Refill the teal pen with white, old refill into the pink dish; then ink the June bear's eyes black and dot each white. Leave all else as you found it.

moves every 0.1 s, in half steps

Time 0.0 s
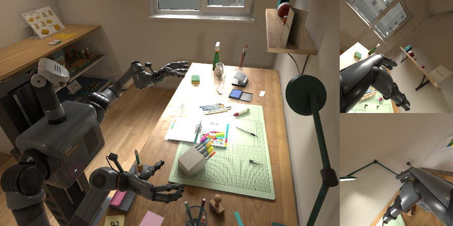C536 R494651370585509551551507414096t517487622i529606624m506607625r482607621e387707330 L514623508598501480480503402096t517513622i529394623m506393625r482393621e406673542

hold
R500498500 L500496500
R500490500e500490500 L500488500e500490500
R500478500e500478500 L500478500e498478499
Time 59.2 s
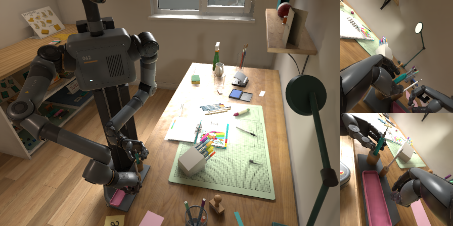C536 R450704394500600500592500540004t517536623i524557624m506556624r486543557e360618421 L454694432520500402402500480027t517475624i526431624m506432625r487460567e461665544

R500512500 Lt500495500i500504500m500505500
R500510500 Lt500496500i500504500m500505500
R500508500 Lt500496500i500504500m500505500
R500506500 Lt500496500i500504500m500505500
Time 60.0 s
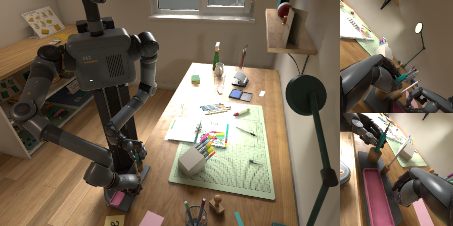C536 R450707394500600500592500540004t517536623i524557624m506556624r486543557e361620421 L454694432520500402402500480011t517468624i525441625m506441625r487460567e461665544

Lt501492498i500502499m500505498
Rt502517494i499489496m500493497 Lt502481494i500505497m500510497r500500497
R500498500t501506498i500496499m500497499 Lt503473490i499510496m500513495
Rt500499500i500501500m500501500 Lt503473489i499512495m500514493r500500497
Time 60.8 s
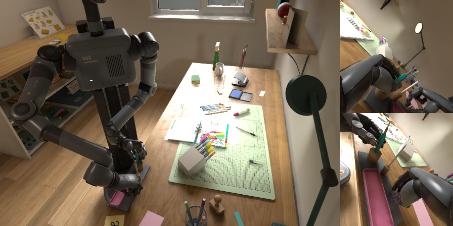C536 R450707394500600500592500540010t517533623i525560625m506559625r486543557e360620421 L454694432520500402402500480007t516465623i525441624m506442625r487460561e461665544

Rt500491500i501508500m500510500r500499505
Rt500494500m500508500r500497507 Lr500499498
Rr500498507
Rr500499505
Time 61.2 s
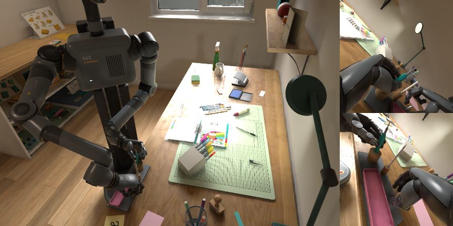C536 R450707394500600500592500540026t517526623i525568625m506568625r487540563e360620421 L454694432520500402402500480007t516465623i525441624m506442625r487459558e461665544

R500496500 Lr500499499
R500482500
R500464500r500500501
R500450500
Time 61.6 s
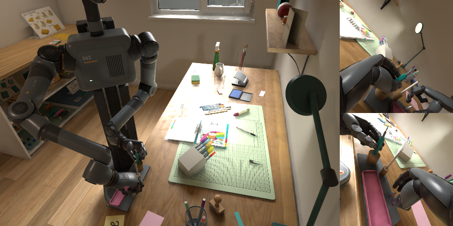C536 R450703394500600500592500540026t517526623i525568625m506568625r487540566e359618421 L454694432520500402402500480007t516465623i525441624m506442625r487458557e461665544

R499438502
R501420503e478454489
R501406505500502500500e477444488
R503402518495512501500
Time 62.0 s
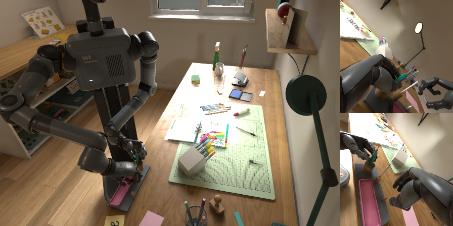C536 R450686394500600499592500539026t517526623i525568625m506568625r487540567e354608418 L454694432520500402402500480007t516465623i525441624m506442625r487458557e461665544

R502412534487524502500
R503432549480534502500
R506452560478540501500
R508464568478544501500
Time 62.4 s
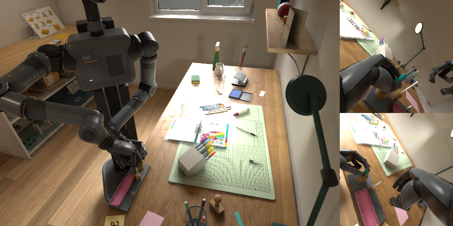C536 R451671403497599486599506516026t517526623i525568625m506568625r487540567e345596419 L454694432520500402402500480007t516465623i525442624m506442625r487458557e461665544

R508474571474548500500
R510480572472552499500
R514488574469556500500
R514498574467558501500
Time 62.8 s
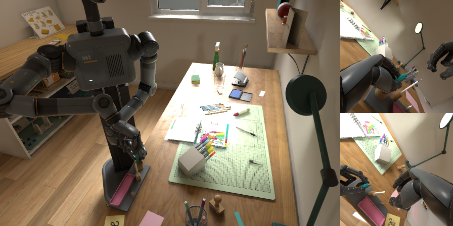C536 R452666419487594469597506477026t517526623i525568625m506568625r487540567e348605419 L454694432520500402402500480007t516465623i525442624m506441625r487458557e461665544

R514512565472548499500
R512524554481534500500
R508534540489518503500e555536506
R507536527e535522505 Lt504475490i499511496m500515493r500499499
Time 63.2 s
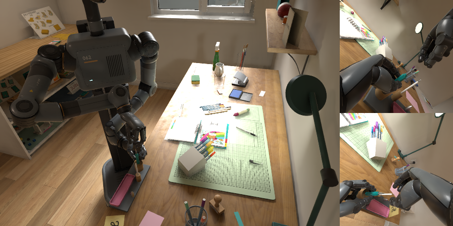C536 R455670430478589459588500452026t517526623i525568625m506568625r487540567e363616420 L454694432520500402402500480007t516465623i525442624m506442625r487458557e461665544

R504524512e514512504
Re503504502
hold
hold
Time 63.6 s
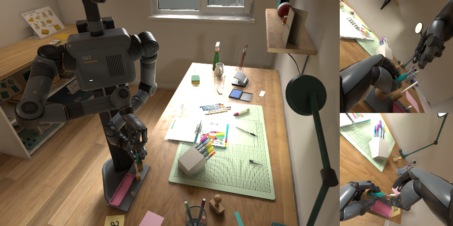C536 R455673432477588459588500452026t517526623i525568625m506568625r487540567e365618420 L454694432520500402402500480007t517465623i525441624m506442625r486457556e461665544

hold
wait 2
R498516499t500504500i499495500m500495500
R498532499
R498534499
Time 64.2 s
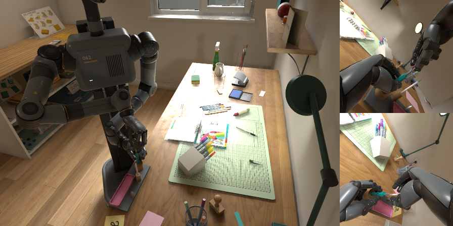C536 R455677432477588459588500452020t517528623i525565625m506565625r487540567e365619421 L454694432520500402402500480007t517465623i525441624m506442625r486457556e461665544

R498528499i500497499
R498524499t501508498i500494498m500496498r500500498
R500520500t500499500i500499500m500499500r500501500
R500512500t500504499i500498500m500497499r500500499
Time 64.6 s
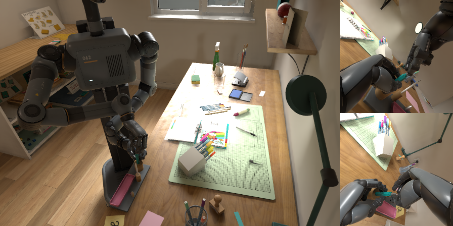C536 R455682432477588459588500452011t517533622i525560624m506561624r487540566e365622422 L454694432520500402402500480007t517465623i525441624m506442625r486457556e461665544

Rt499497501i500503501m500502501r500500501
hold
Rt500498501m500502501 Lm500516492
Rt500501500i500497500m500498500
Rt500504500i500495500m500495500
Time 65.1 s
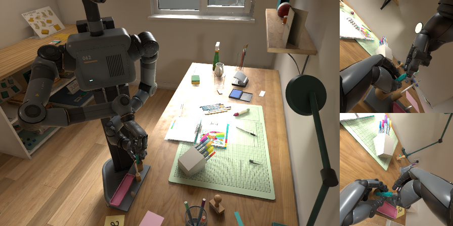C536 R455682432477588459588500452015t517531623i525562625m506563625r487540567e365622422 L454694432520500402402500480007t517465623i525441624m506442625r486457556e461665544

Rt500505500i499495500m500495500
Ri499495500m500495500
Rt500504500i499494500m500495500
Rt500504500i499494500m500495500
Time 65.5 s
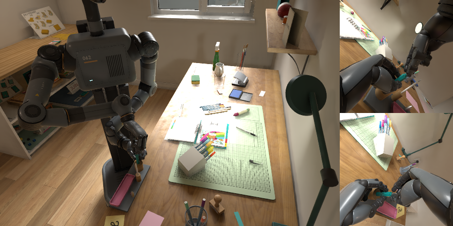C536 R455682432477588459588500452005t517535623i524556625m506557625r487540567e365622422 L454694432520500402402500480007t517465623i525441624m506442625r486457556e461665544

Rt500504500m500495500
Rt500501500m500499500
Rt501505498i500497498m500498498r500500499
Rt501510496i500494497m500495497r500500497
Rt502514495i499493497m500493496
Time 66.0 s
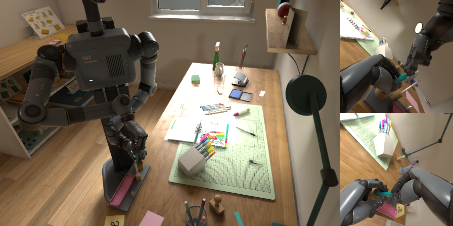C536 R455682432477588459588500452000t517539623i524549624m506554624r487540565e365622422 L454694432520500402402500480007t517465623i525441624m506442625r486457556e461665544

Rt501508497i500498499m500495497r500500497
Rr500500497
Rt500507498r500500497
Rm500495498r500500497
hold
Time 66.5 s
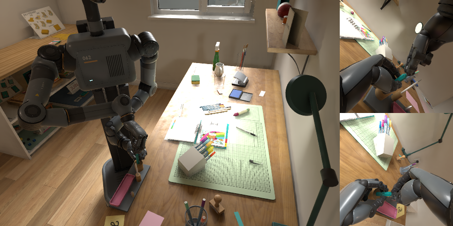C536 R455682432477588459588500452000t517539623i524549623m506553624r487540561e365622422 L454694432520500402402500480007t517465623i525441624m506442625r486457556e461665544

R500494500r500501497
R500488500e500490496
R500484500e501488494
R499486502t500508497i500497499r500501499
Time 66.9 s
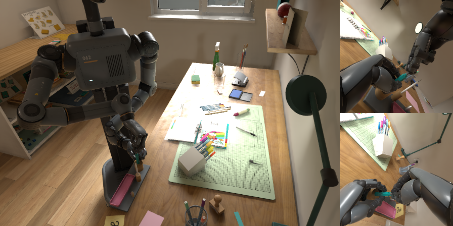C536 R455680432478588459588500452000t517540623i524550623m506553624r487541558e365620421 L454694432520500402402500480007t517465623i525441624m506442625r486457556e461665544

Rr500501499
Rr500501499 Lt504476490m500516491
Rm500494497
R500500500
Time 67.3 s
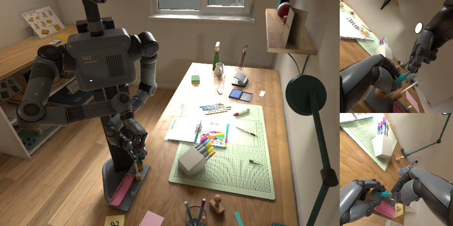C536 R455680432477588459588500452000t517540623i524550624m506553624r486543557e365620421 L454694432520500402402500480007t517465623i525441624m506442624r486457556e461665544

Rt500506498i500498499m500496498
Rt500502500i500499500m500499500
Rt500499500i500501500m500501500
Rt500499500i500502500m500501500
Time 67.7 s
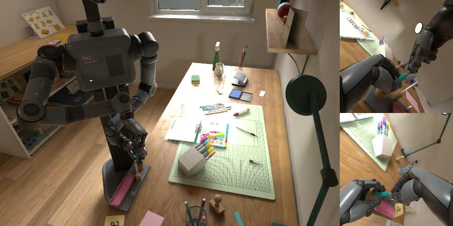C536 R455680432477588459588500452000t518539623i524550624m506554625r486543557e365620421 L454694432520500402402500480007t517465623i525441624m506442624r486457556e461665544

Rt500498500i500503500m500502500
Rt500498499i500503500m500502499
Rt500494500i501509501m500507500r500499502
Rt500492501i501512501m500509500r500499505
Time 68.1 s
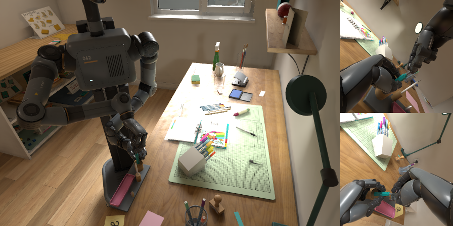C536 R455680432477588459588500452003t517536623i524554624m506557624r486542557e365620421 L454694432520500402402500480007t517465623i525441624m506442624r486457556e461665544

Ri501509501r500498506
Rm500503500r500499506
Rt499499500r500499505
Ri500501500
